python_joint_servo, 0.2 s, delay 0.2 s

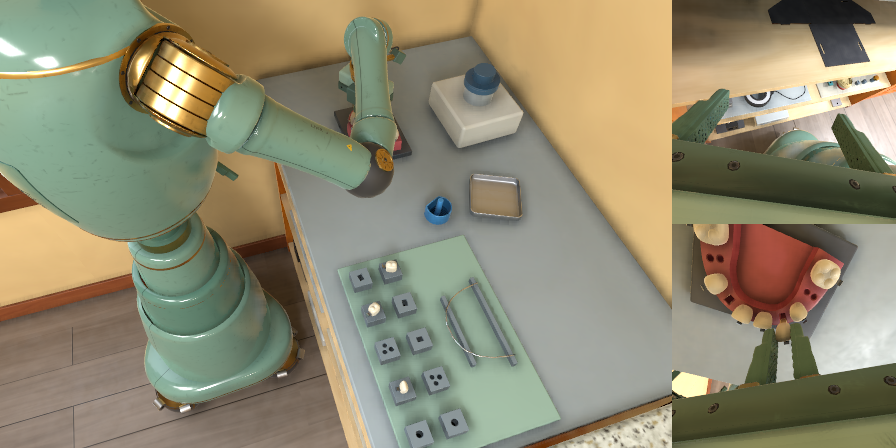R joints 39 35 -44 99 96 -128 88, 440 -229 976, 0 0 -100, 0 -100 0, 15. L joints -11 21 -36 97 -143 38 -53, 267 32 804, 32 -69 -65, -86 -50 11, 110. Torso joints 463. Base. Camera -229 -713 1787, 42 36 -83, 64 -77 -1
right.servo_j([0.687, 0.604, -0.770, 1.723, 1.669, -2.242, 1.532])
right.gripper.move(0.015)
left.servo_j([-0.199, 0.368, -0.635, 1.693, -2.498, 0.672, -0.931])
left.gripper.move(0.110)
torso.move(0.463)
base.move(0.000, 0.000, 0.000)

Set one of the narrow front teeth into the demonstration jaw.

right.servo_j([0.675, 0.595, -0.767, 1.705, 1.639, -2.221, 1.506])
right.gripper.move(0.000)
